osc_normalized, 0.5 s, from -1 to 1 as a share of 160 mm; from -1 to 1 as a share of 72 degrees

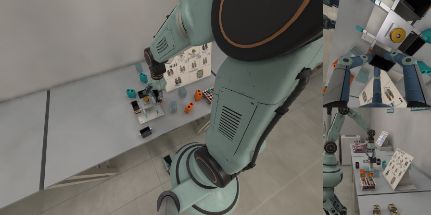R 386 44 155, 2 0 -100, 100 -2 2, 33, tips 0 -21 144, 23 13 145, -23 13 145. Base. Camera 32 182 665, 45 -21 -87, -42 -91 0

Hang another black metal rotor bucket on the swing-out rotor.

[-0.003, 0.003, -0.078, 0.000, 0.000, 0.000, 0.74, 0.000, -0.006, 0.000, 0.000, 0.001, 0.000, 0.000, 0.001, 0.000, 0.000, 0.000, 0.000]
